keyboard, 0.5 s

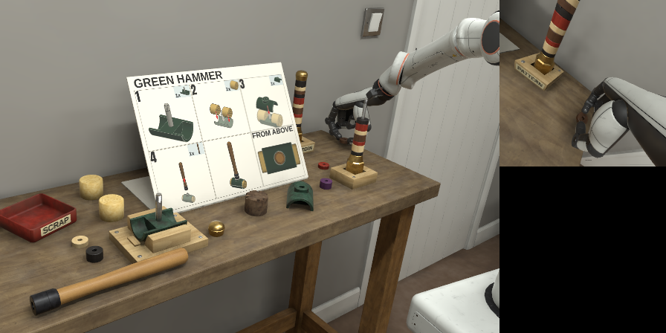R 325 553 1473, -3 100 4, -66 -5 75, 11, tips 25 42 154, 25 87 157, 9 63 91, -14 59 82, -31 59 74. Base. Camera 561, 3 41 91, 100 -7 0

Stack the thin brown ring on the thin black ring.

> d1 r14 s2 x11
